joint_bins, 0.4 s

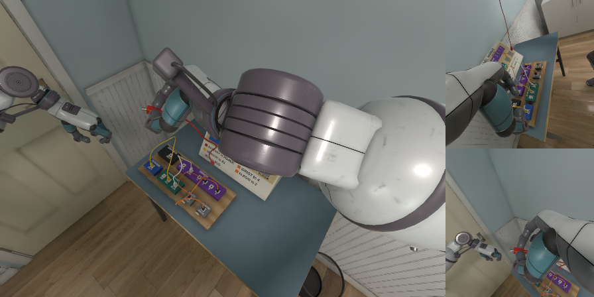R joints 118 52 -70 138 74 -60 112, 489 41 643, -2 77 -64, 100 4 1, 0, tips 26 44 133, 30 70 136, 9 56 78. L joints 71 72 -48 102 111 -78 -55, 602 381 335, 0 0 -100, -17 99 0, 17, tips 24 -32 133, 25 -85 135, 9 -54 93. Torso joints 523. Base. Camera 233 -125 910, 60 9 -80, 18 -98 3

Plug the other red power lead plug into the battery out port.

128 129 128 128 128 128 128 0 128 126 129 127 130 129 128 128 129 128 128 128 128 128 128 129 38 128 128 128 128 128 128 128 128 128 128 128 128 128
